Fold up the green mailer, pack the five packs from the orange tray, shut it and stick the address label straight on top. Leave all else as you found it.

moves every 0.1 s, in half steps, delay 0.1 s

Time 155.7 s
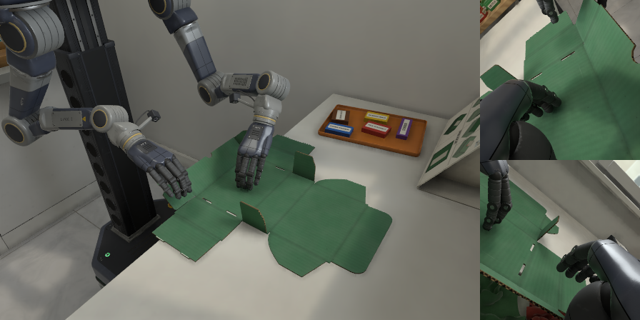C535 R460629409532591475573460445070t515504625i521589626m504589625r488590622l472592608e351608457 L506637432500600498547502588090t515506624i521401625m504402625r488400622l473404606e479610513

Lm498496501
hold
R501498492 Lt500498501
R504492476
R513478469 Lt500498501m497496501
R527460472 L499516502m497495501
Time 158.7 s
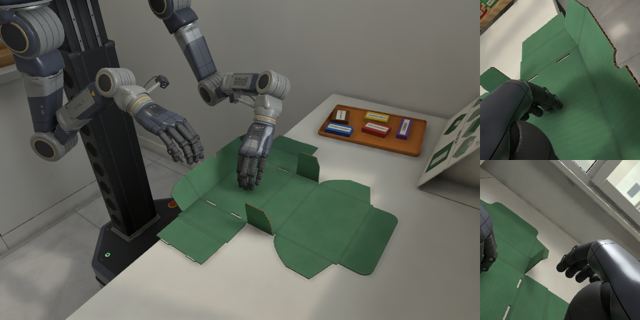C535 R469607411532591475573459445070t515504625i521589626m504589625r488590622l472592608e371617449 L507637432501600499546501589084t514500626i521406627m503397625r488400622l473403606e480609512

hold
R506494496502494501500t500507500i500492500m500492500r500492500l500490501
R517482486507484505500t500511500i500489500m500488500r500489500l500486501
R525482478508472508500i500489500m500488500r500489500l500487500 Lt502492501i500502501
R528494475509466508500t500510500i500490500m500489500r500489500l500497500 Lt502493500i500501500m501502500
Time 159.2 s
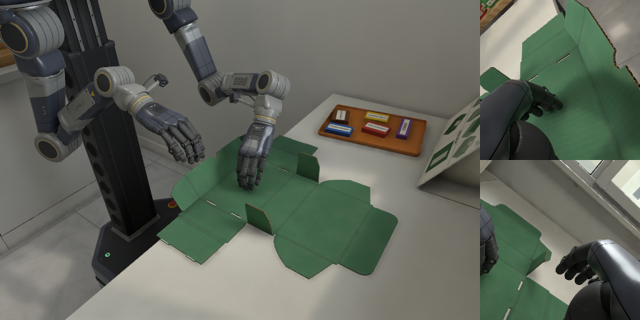C535 R472604409532593481578463450054t515511625i521581626m504581625r488582622l472580610e380618448 L507637432501600499546501589084t514500626i520406626m503397625r488400622l473403606e480609512

R529506473509466508500t500508500i500495500m500495500r500495500l500497500 Lt501494500
R529508473509464508500t500502500i500495500m500496500r500495500 Lt501493501
R528508475509464508500t500503500i500498500 Lt501495501i501500500m501503500
R528506475510464507500t500505498i500495499m500497499 Lt501497501i500499500
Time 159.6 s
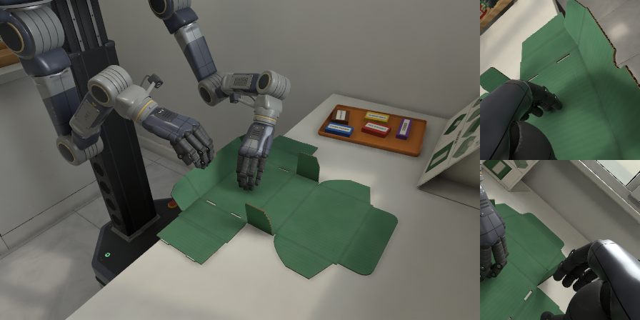C535 R477605404529595494590470468039t515519625i521574626m504574625r488575622l472576609e392618444 L507637432501600499546501589084t514501625i520406626m503398625r488400622l473403606e480609512

R530506476509464508500t500503500i500499500m500499500l500499500 Lt501499501i501498500m501501501
R529504478509464508500 Lt501501500i501497500
R529504478508464508500i500502500m500501500e563474459
R529506478505464509500 Lt501500500
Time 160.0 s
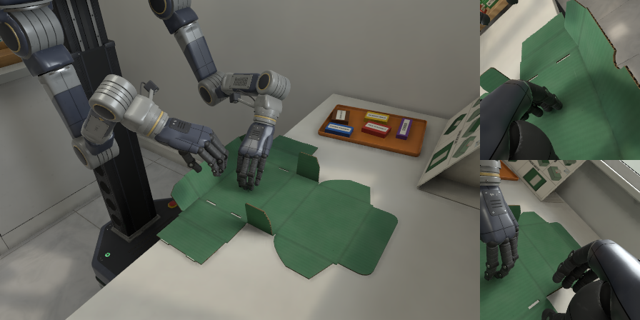C535 R484607399522597510597478495035t515522625i521571625m504572625r488573622l472575609e410613433 L506637431501600499546501589084t514501626i521404626m504399625r488400622l473402606e479609512

R532508481503464508500 Lt501496500i500502500m500501500
R531510478502466510500 Li500502500
R531510478501464509500 Lt502497500i500501500
R530508480499464508500 Lt502498501i500499500m500500501
